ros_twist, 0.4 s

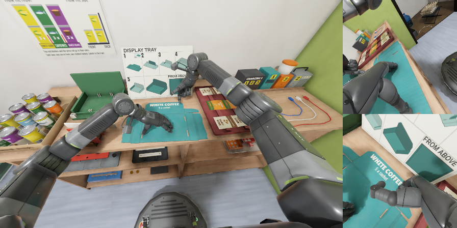R 587 -115 64, -53 8 -84, 83 22 -51, 13, tips 85 30 75, 23 72 128, 6 44 74, -10 40 66, -21 39 60. L 426 38 11, 1 0 -100, -5 100 0, 96, tips 13 17 121, 23 -120 117, 1 -125 121, -13 -118 118, -31 -112 97. Base. Head -5 44. Camera 106 -7 497, 67 -6 -74, -9 -100 1

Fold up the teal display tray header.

right_twist: {linear: {x: 0.000, y: 0.000, z: 0.000}, angular: {x: 0.00, y: 0.00, z: 0.00}}
right_gripper: {position: 0.006}
right_thumb: {thumb_x: 0.000, thumb_y: 0.000, thumb_z: 0.000}
right_index: {index_x: -0.003, index_y: -0.028, index_z: -0.006}
right_middle: {middle_x: 0.000, middle_y: 0.000, middle_z: 0.000}
right_ring: {ring_x: 0.000, ring_y: 0.000, ring_z: 0.000}
right_little: {little_x: 0.000, little_y: 0.000, little_z: 0.000}
left_twist: {linear: {x: 0.000, y: 0.000, z: 0.000}, angular: {x: 0.00, y: 0.00, z: 0.00}}
left_gripper: {position: 0.096}
left_thumb: {thumb_x: 0.000, thumb_y: 0.000, thumb_z: 0.000}
left_index: {index_x: 0.000, index_y: 0.000, index_z: 0.000}
left_middle: {middle_x: 0.000, middle_y: 0.000, middle_z: 0.000}
left_ring: {ring_x: 0.000, ring_y: 0.000, ring_z: 0.000}
left_little: {little_x: 0.000, little_y: 0.000, little_z: 0.000}
cmd_vel: {linear: {x: 0.000, y: 0.000}, angular: {z: 0.000}}
head: {pan: 0.00, tilt: 0.00}
